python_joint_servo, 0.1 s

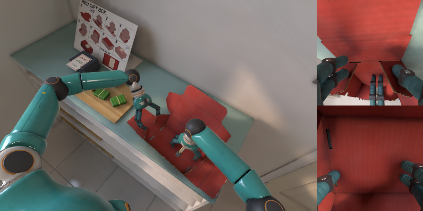R joints 98 44 -77 94 84 -81 -17, 509 -63 839, 4 1 -100, 2 100 1, 96, tips 0 -57 145, 12 56 146, -12 56 147. L joints 79 61 -60 82 119 -72 -166, 521 138 860, -17 -62 -77, 96 -27 0, 69, tips 0 44 146, 12 -42 147, -12 -42 146. Torso joints 430. Base. Camera 158 -110 1645, 49 29 -82, 59 -80 7
right.servo_j([1.714, 0.769, -1.351, 1.637, 1.462, -1.419, -0.304])
right.gripper.move(0.096)
right.move_thumb(0.000, -0.057, 0.145)
right.move_index(0.012, 0.056, 0.146)
right.move_middle(-0.012, 0.056, 0.147)
left.servo_j([1.384, 1.056, -1.049, 1.433, 2.081, -1.255, -2.892])
left.gripper.move(0.069)
left.move_thumb(0.000, 0.044, 0.146)
left.move_index(0.012, -0.042, 0.147)
left.move_middle(-0.012, -0.042, 0.146)
torso.move(0.430)
base.move(0.000, 0.000, 0.000)

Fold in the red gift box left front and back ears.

right.servo_j([1.699, 0.774, -1.358, 1.636, 1.449, -1.403, -0.312])
right.gripper.move(0.097)
right.move_thumb(0.000, -0.060, 0.145)
right.move_index(0.012, 0.054, 0.147)
left.servo_j([1.406, 1.074, -1.073, 1.556, 2.003, -1.169, -2.711])
left.gripper.move(0.068)
left.move_thumb(0.000, 0.042, 0.146)
left.move_middle(-0.012, -0.042, 0.147)
